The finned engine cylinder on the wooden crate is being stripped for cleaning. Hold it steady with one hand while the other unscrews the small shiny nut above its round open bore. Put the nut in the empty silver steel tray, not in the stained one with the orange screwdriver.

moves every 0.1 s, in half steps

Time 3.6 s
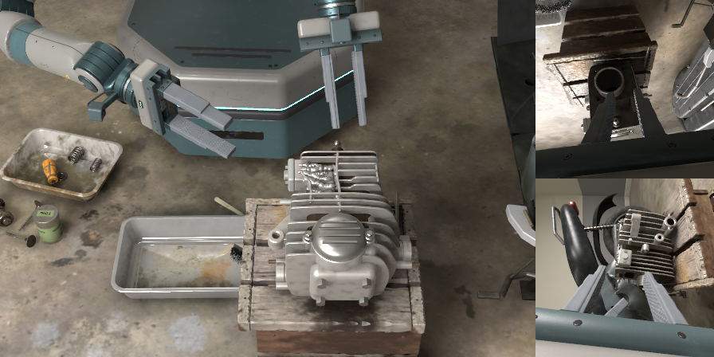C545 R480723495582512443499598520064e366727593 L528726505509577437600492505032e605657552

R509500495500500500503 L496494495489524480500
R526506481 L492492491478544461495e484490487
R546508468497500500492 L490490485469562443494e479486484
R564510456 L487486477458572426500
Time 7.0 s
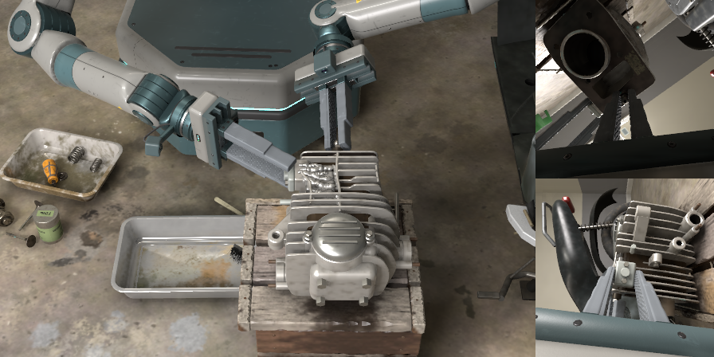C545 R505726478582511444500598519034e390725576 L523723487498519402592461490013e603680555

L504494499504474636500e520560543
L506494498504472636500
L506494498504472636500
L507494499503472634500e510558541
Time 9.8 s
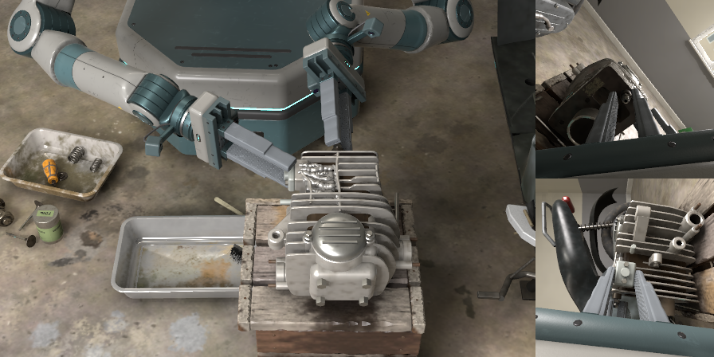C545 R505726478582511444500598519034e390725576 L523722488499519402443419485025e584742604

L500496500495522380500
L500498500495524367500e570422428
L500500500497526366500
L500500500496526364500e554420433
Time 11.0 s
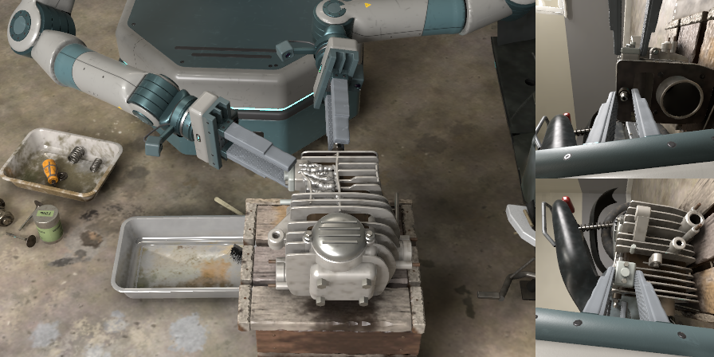C545 R505726478582511444500598519034e389725576 L523723488498518402491598518025e606706574

L500498500496524364500
L500500500496524364500e498442456
L497498500496524364500
L497498500496524364500
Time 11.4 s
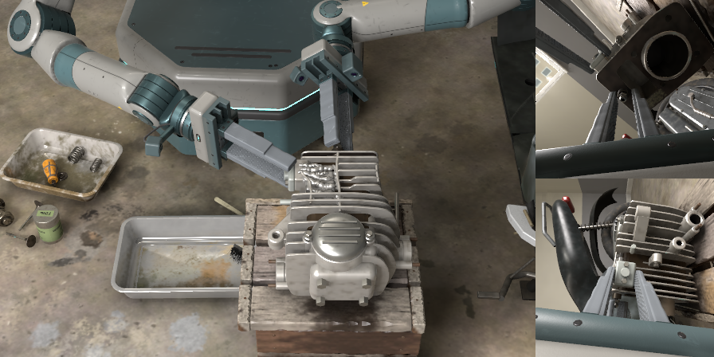C545 R505726478582511444500598519034e389725576 L523723488499518402568572512025e606695566

L498498501497524366500e490440456
L501498502497526366500
L500498500496526364500
L500498500496524364500e482434455
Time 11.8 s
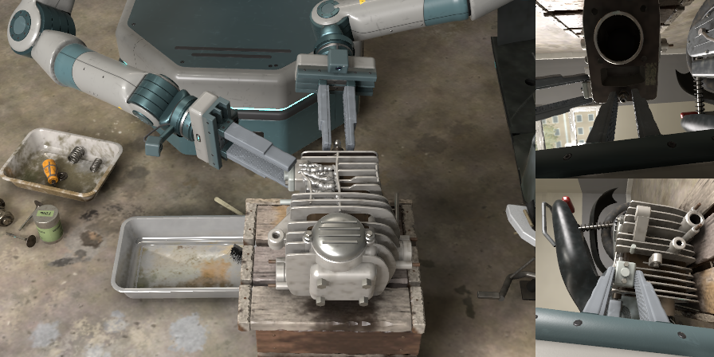C545 R505726478582511444500598519034e389725576 L523723488498518402600510500025e605685559

L500498500496524364500
L500498500496524364500
L500498500496524364500e469430456
L499496498496524364500
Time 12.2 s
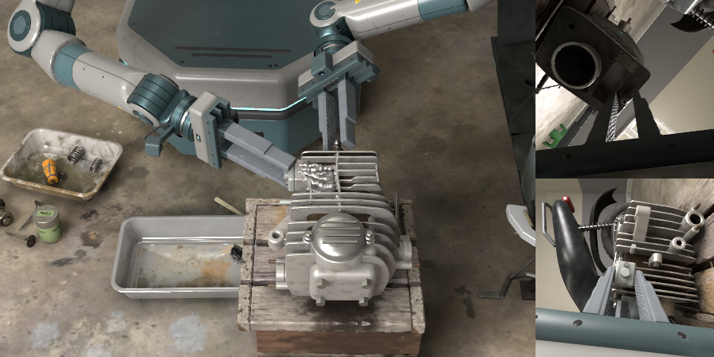C545 R505726478582511444500598519034e389725576 L523723487498518402566426485025e600674551

L499496498496524364500
L500500500497524366500e444422453
L500500500497522376500
L500498500497518392500
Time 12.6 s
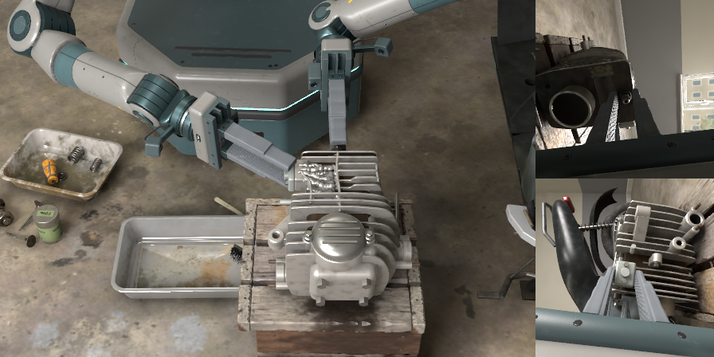C545 R505726478582511444500598519034e389725576 L523723487498518402490402482025e591660543

L500498500498514419500
L498496501497510443500
L498496501499504467500
hold
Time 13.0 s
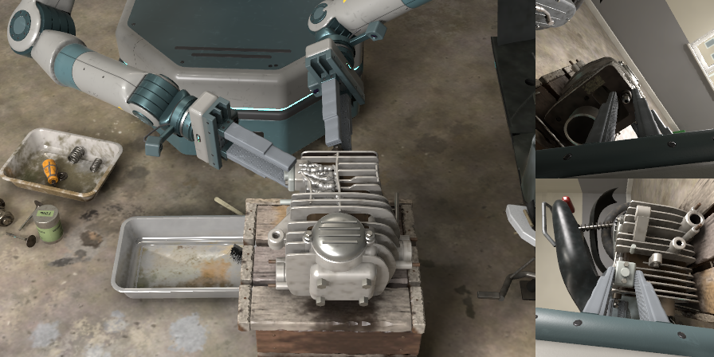C545 R505726478582511444500598519034e389725576 L523722487498518402451414485025e585653539

hold
L500498500500500500475
hold
L501500502
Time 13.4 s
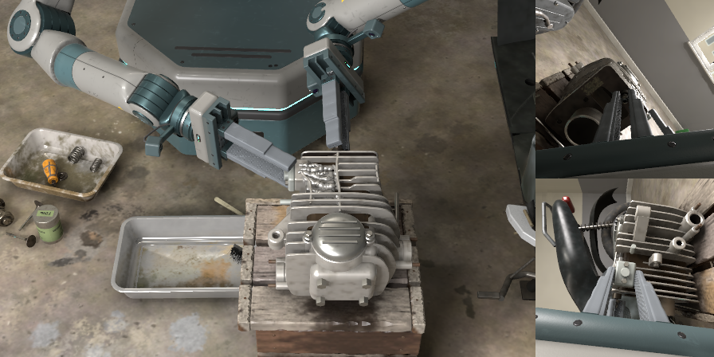C545 R505726478582511444500598519034e389725576 L522722487498518402449415485013e584653539

hold
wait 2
L501500502504492546500
L501502502505482591500
L501502502506476624500
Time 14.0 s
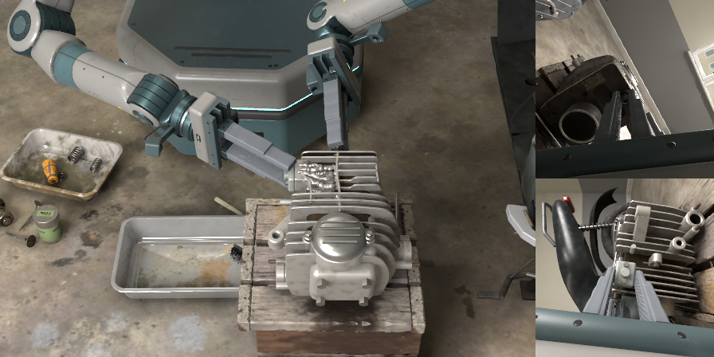C545 R505726478582511444500598519034e389725576 L523722487499518402471406483013e589657541

L501502502505476633500e561582546
L501500502504476636500
L501500502504474636500
L501498502506474637500e539572545
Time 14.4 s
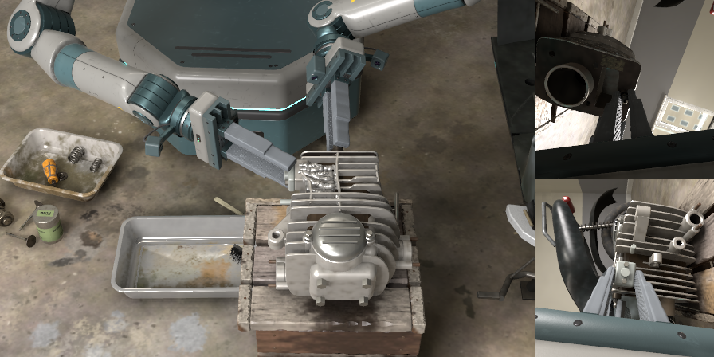C545 R505726478582511444500598519034e389725576 L523722487498519402550415483013e598671549

L501498502504474636500
L501498502503474637500
L501498502503474637500e521566542
L501498502503474637500
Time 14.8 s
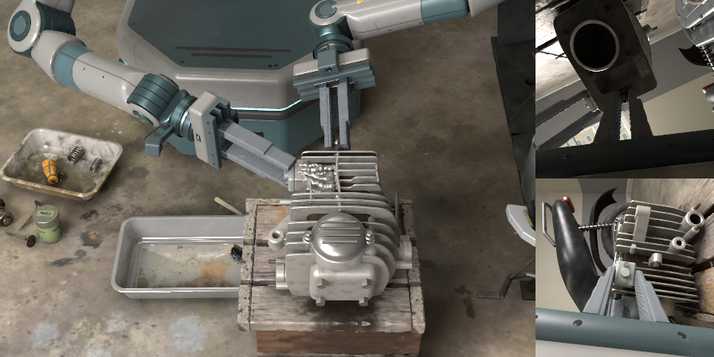C545 R505726478582511444500598519034e389725576 L522723487498518402598480494013e604683557

L501498502504474636500
L501498502506474637500e511562542
L503498503506474637500
L504496502506472637500
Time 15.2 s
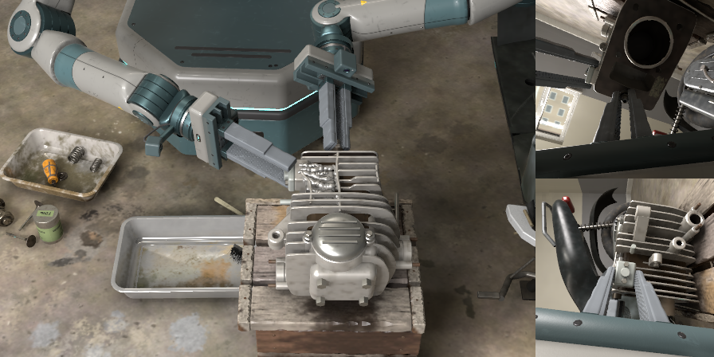C545 R505726478582511444500598519034e390725576 L522723487498518402581558509013e606693564

L504496502504472636500e503558542
L504498502504472636500
L504498502504472636500
L504498502504472636500e497558544
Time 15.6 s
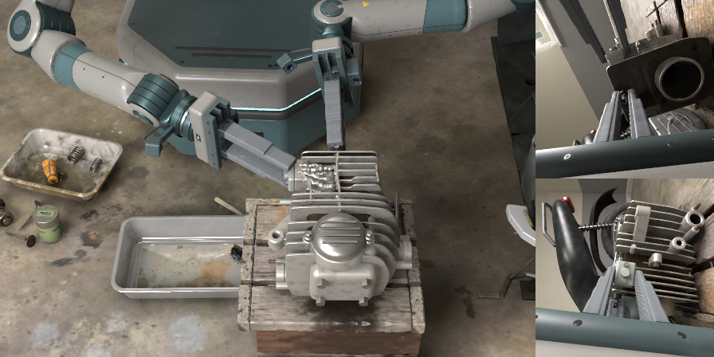C545 R505726478582511444500598519034e389725576 L522723487498518402510598518013e606704572

L507498502506474637500
L507500502506474637500
L507500502506472637500e485566551
L507500502506472634500
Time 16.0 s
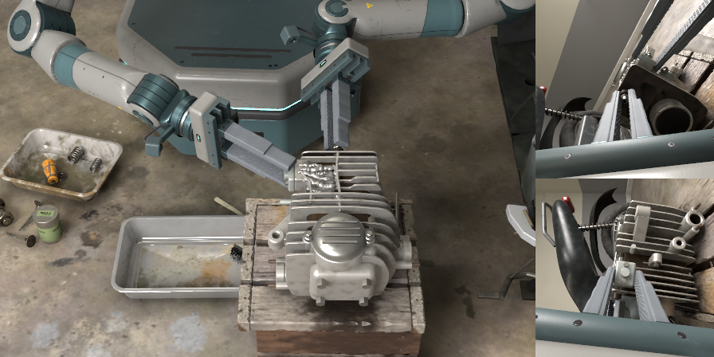C545 R505726478582511444500598519034e390725576 L522722487497518402433573515013e604714580

L507502502506472634500
L504502502507472636500e465572559
L504502502507472636500
L504502502507472636500e451572563
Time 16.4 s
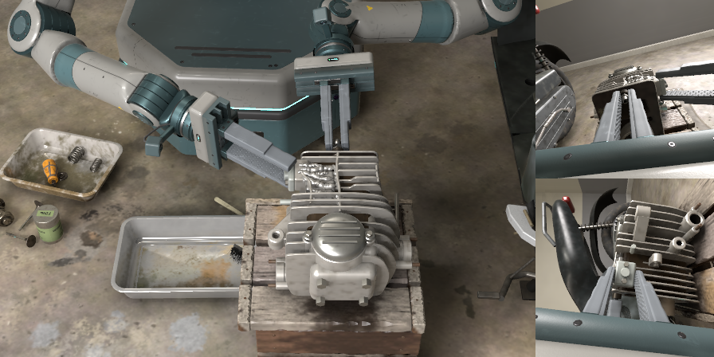C545 R505726478582511444500598519034e390725576 L522722487498518402401510504013e598726590

L504502502506474634500
L503502500506476624500e440568562
L503504500506478609500
L503504500504484581500
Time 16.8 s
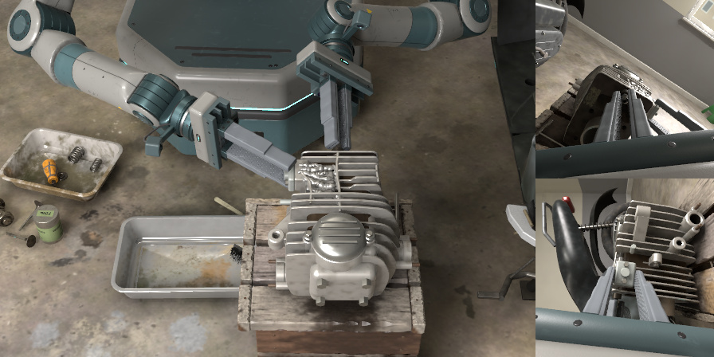C545 R505726478582511444500598519034e389725576 L522722487498518402428432489013e588738601

L503504500504488559515e460534533
L503502500502492534512
hold
hold
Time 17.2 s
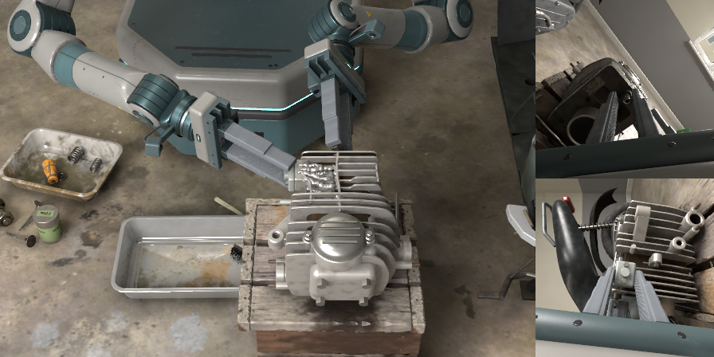C545 R505726478582511444500598519034e389725576 L523723487499519402449415485025e583743605

L500498503499502493500
L500498503499508454500e535472474
L498498501497516410500
L500498500495522380500e574430432
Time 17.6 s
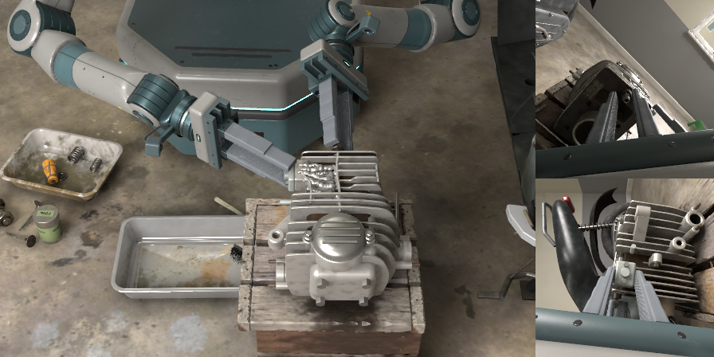C545 R505726478582511444500598519034e389725576 L523722488499518402431429487025e587739602

L500500500495526367500
L503498500496526364500e564420430
L500498500496526364500
L500498500496524364500e542424435
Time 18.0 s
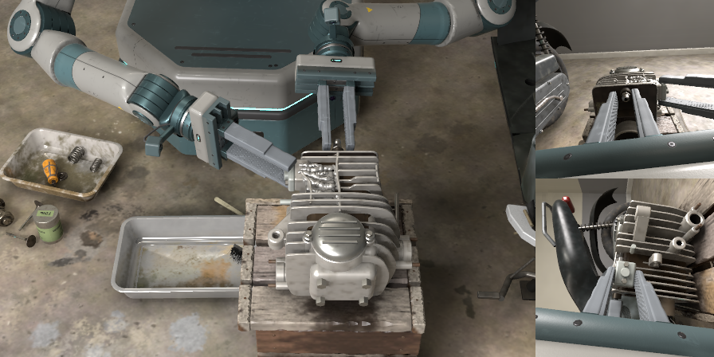C545 R505726478582511444500598519034e389725576 L522723488499518402400502502025e599726590

L500500500497524366500
L500498500497524366500
L498498501497526366500e523432445
L498498501496526364500
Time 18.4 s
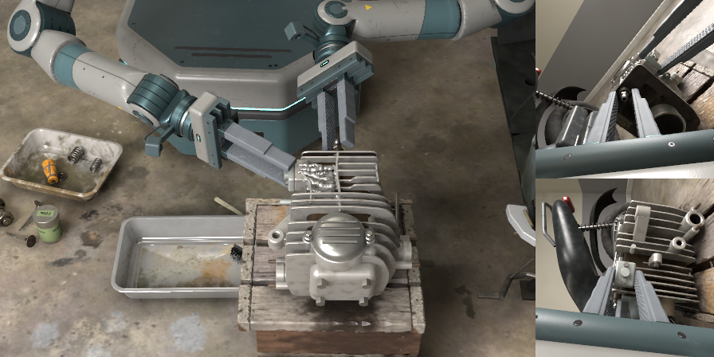C545 R505726478582511444500598519034e389725576 L522723488499518402434574514025e604714580

L500498500496526364500
L500498500496524364500e508436450
L500496500496524364500
L500496500496524364500
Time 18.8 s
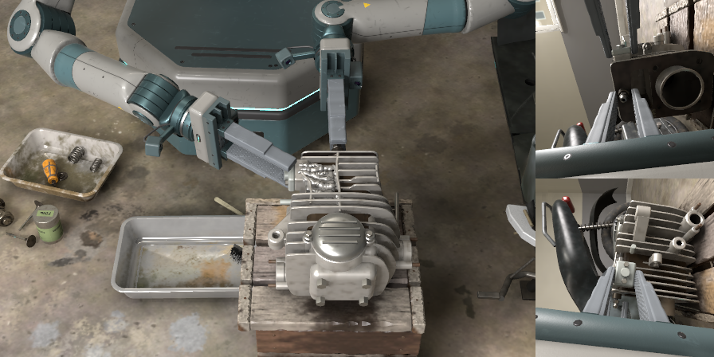C545 R505726478582511444500598519034e389725576 L522723488499518402512598517025e606703572

L500498500496524364500e500440456
L500498500496526364500
L500498500496526364500
L500498500496524364500e492442458
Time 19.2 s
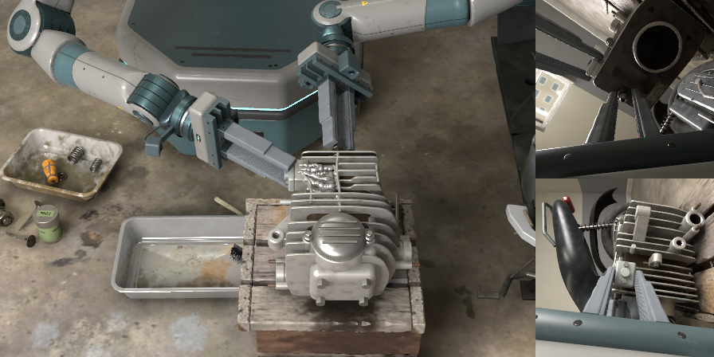C545 R505726478582511444500598519034e389725576 L523723487498518402582557509025e606693565

L500498500496524364500
L500498500496524364500e483436454
L501498502496524364500
L500498500496524364500
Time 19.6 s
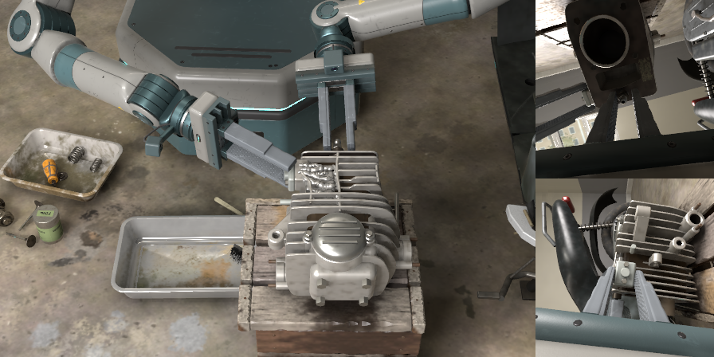C545 R505726478582511444500598519034e389725576 L523723487498518402597478494025e604682557

L500498500496524364500e468432454
L500498500497524363500
L500498500496524364500
L498498501497524366500
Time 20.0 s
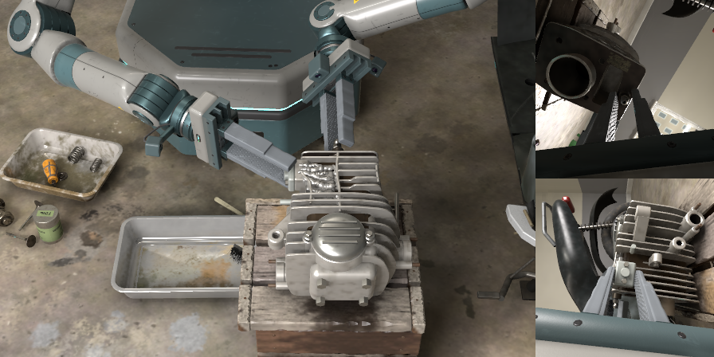C545 R505726478582511444500598519034e389725576 L523723487498518402549414484025e598670549

L500500500497524366500e447422453
L499498498496522377500
L499496498497518392500
L499498498498514419500
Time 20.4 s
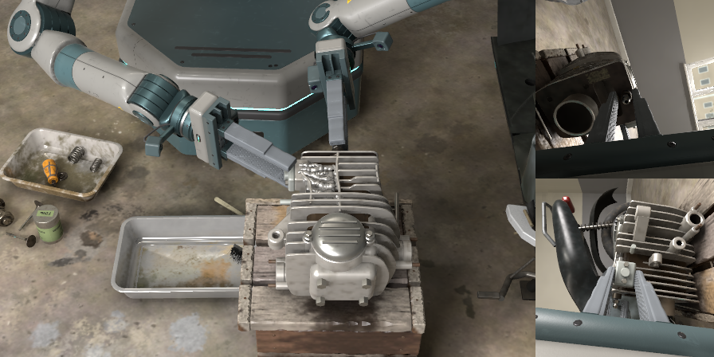C545 R505726478582511444500598519034e389725576 L523723487498518402474405483025e589658542

L499496498499508442500
L500498500499504467500
hold
hold
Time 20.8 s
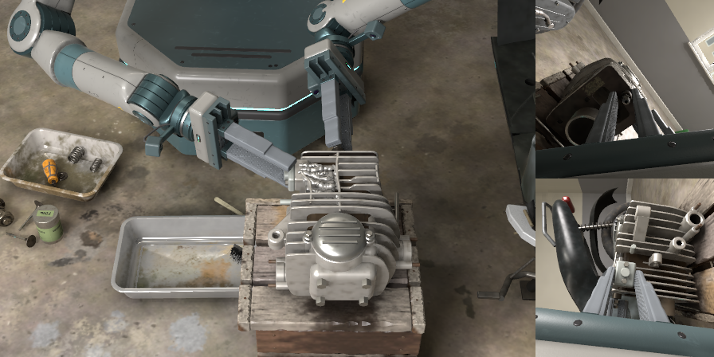C545 R505726478582511444500598519034e389725576 L523722487499518402449415485025e585653539

L498500501500500500475
hold
hold
L501502502
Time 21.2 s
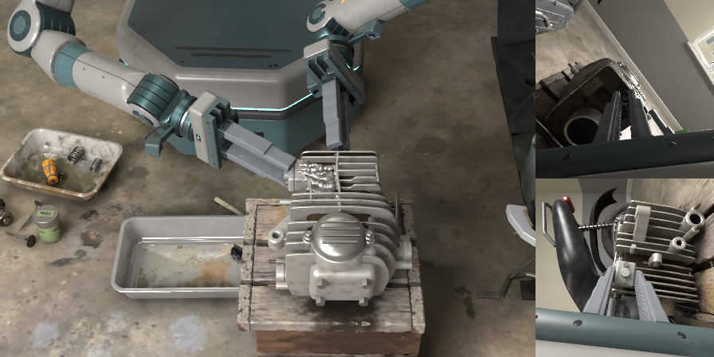C545 R505726478582511444500598519034e389725576 L522722487498518402449415486013e584653539

hold
hold
L501502502504492546500
L501504502505484591500
L500502503506478624500
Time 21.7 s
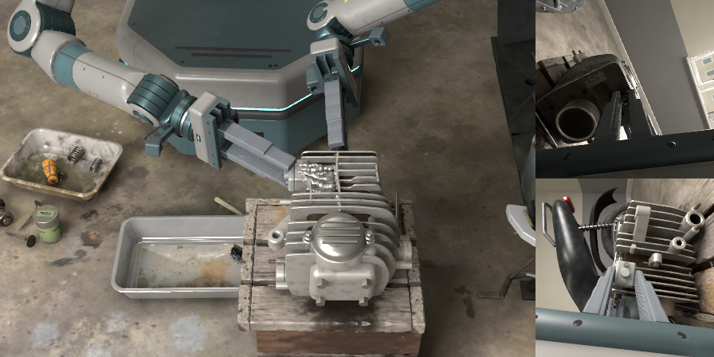C545 R505726478582511444500598519034e389725576 L523722487499518402480404483013e589657541

L500502503506476634500e559578545
L500502503506474637500
L500500503506474637500
L501500504506476637500
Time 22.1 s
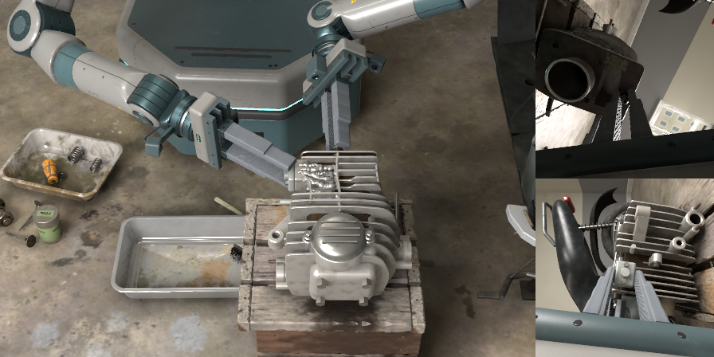C545 R505726478582511444500598519034e389725576 L523723487499519402559421484013e598671549

L501500504504476638500e535570546
L501498504503474637500
L501498504504474636500
L503498503504474636500e521564545
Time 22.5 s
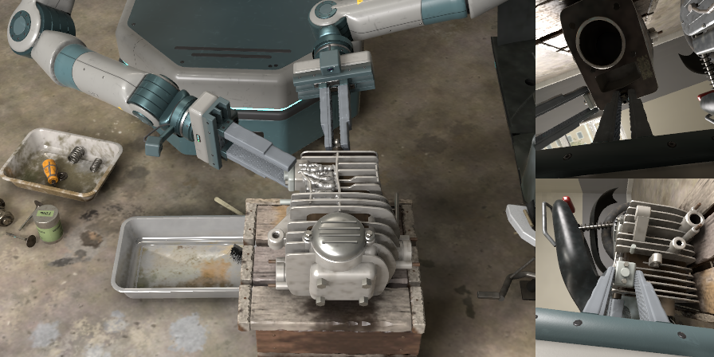C545 R505726478582511444500598519034e389725576 L522723487498519402599490496013e603683557

L503498503504474638500
L504498502504472638500
L504498502504472638500e511560542
L505498503504472636500
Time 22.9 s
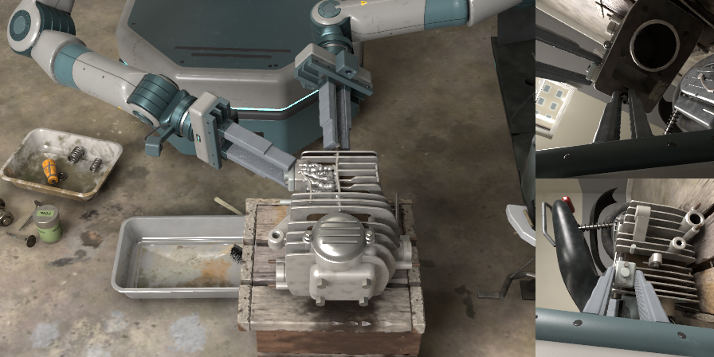C545 R505726478582511444500598519034e389725576 L522723487498519402574566511013e606694565

L505498503504472636500
L505498503504472636500e502558544
L505498503504472636500
L507498502506472637500
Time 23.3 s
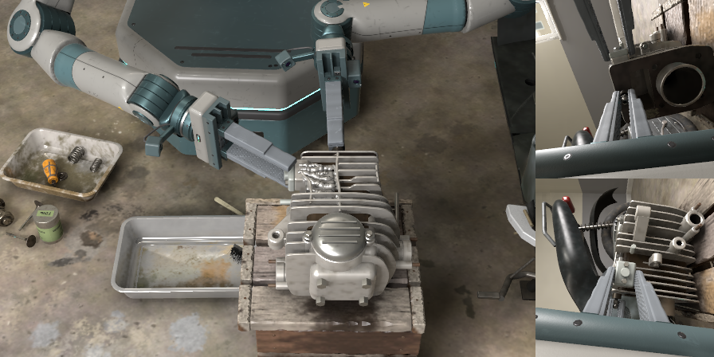C545 R505726478582511444500598519034e389725576 L522723487498518402500598518013e606703572

L507498502506472637500e495560548
L508500504506472637500
L508500504504472636500e486562550
L508500504504472636500e480566555
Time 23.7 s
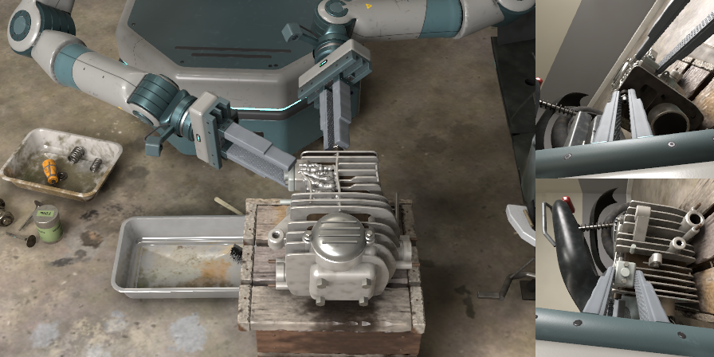C545 R505726478582511444500598519034e390725576 L522722487498518402426566514013e604714580

L508502504506472637500e474568557
L507502505506472637500e467572561
L507502505507472636500e459574564
L505502503507472636500e452578567
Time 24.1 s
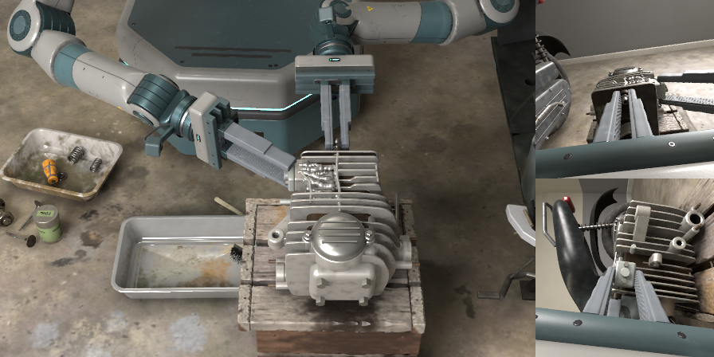C545 R505726478582510444500598519034e389725576 L522722487498518402401490500013e598726590

L505502503506474634500
L504502505506476624500e438572566
L504502505504478607500
L503502503504482584500
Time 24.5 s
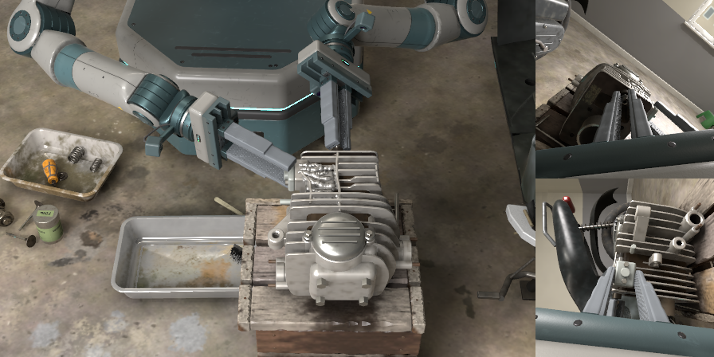C545 R505726478582510444500598518034e389725576 L522722487498518402433427488013e588738601

L503502503502488560514e460532533
L503502503502492534511
hold
hold
